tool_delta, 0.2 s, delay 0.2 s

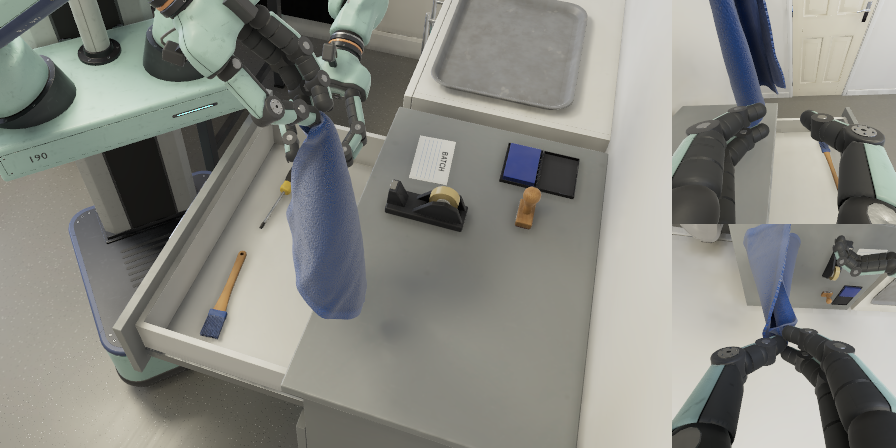R -32 495 578, 67 74 -9, 24 -10 97, 0, tips 0 -8 177, 15 7 178, -15 6 178. L -33 725 730, -26 41 -88, -96 0 28, 43, tips 0 33 176, 15 -32 178, -15 -32 178. Camera 1094, 0 78 63, 100 0 0

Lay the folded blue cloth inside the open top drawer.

R500500500500500500500t500532481i500474486m500474486 L529517554513505495490t500493500i500506500m500507500
